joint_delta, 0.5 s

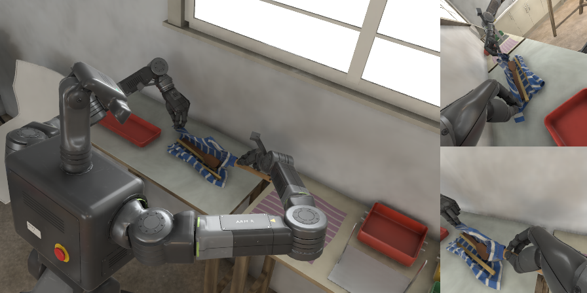R joints 105 54 -107 97 109 -28 40, 572 -142 856, -16 68 -72, 99 12 -10, 0, tips 25 43 122, 25 59 126, 6 51 124, -11 44 56, -22 42 51. L joints 80 25 -44 49 92 -96 -77, 619 184 837, 0 -8 -100, 11 99 -8, 0, tips 13 -46 123, 25 -52 126, 7 -57 128, -10 -43 56, -22 -42 51. Torso joints 181. Base. Camera -319 -608 1757, 65 41 -64, 58 -81 7

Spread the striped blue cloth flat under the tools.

R500510503497506493490500t496529482i494477489m499485490r500500500l500500500 L502506498496492497496500t507463477i492524488m496527484r500500500l500500500 B500500500
